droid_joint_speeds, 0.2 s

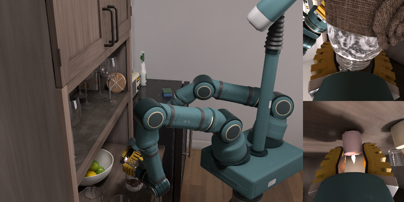R joints -56 87 -18 70 -91 -25 71, 459 411 43, 8 66 -74, -99 12 0, 34. L joints 78 44 -3 130 -80 -91 -14, 308 474 126, 100 0 0, 0 100 0, 57. Torso joints 181. Camera -748 1125 970, 75 -53 -40, -58 -82 0

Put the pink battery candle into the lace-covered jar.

[0.02, -0.30, 0.09, 0.32, 0.17, 0.03, -0.30, 0.73, -0.02, -0.35, -0.04, 0.18, -0.06, 0.02, -0.11, 0.45, 0.000]
